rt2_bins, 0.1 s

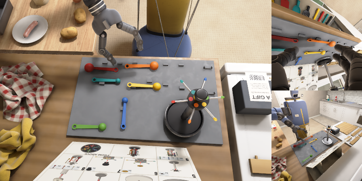R 638 -110 932, 35 53 -77, -55 78 29, 99, tips 0 -62 176, 15 60 178, -15 60 178. Base. Camera 1040 48 1555, -37 -12 -92, -21 98 -5

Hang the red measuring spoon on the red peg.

0 130 130 121 128 128 128 88 128 128 128 128 128 128 128 128 128 128 128 128
